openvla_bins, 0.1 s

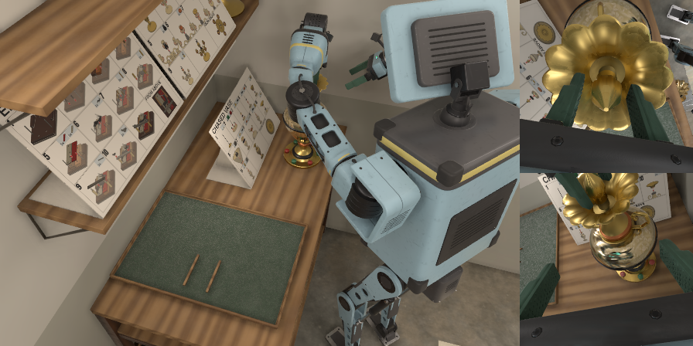R 316 -327 1464, -77 33 54, 28 -59 76, 110. L 175 -332 1507, -1 68 74, 53 63 -57, 47. Base. Camera 1274, -1 -67 -74

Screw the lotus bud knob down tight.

128 128 128 128 128 128 254 128 128 128 128 128 128 88 128 128 128
